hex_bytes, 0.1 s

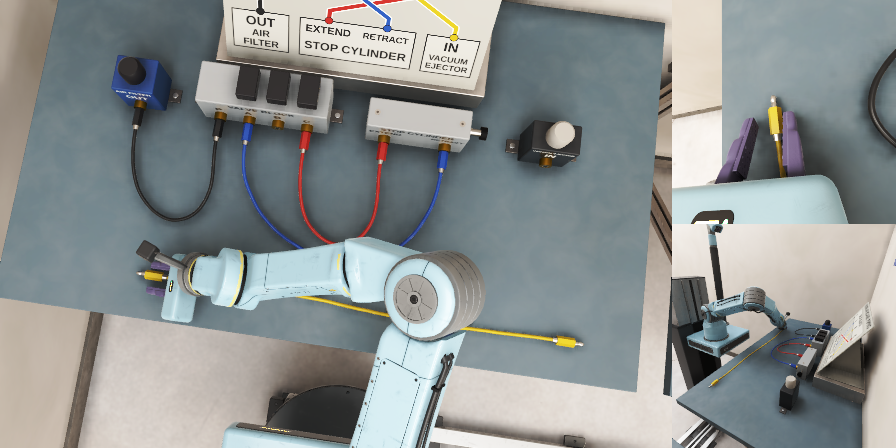R -300 1082 79, -79 61 12, 15 0 99, 30. Camera 1105, 0 99 14, 100 0 0

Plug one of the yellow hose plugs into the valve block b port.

7F3801821800800800948
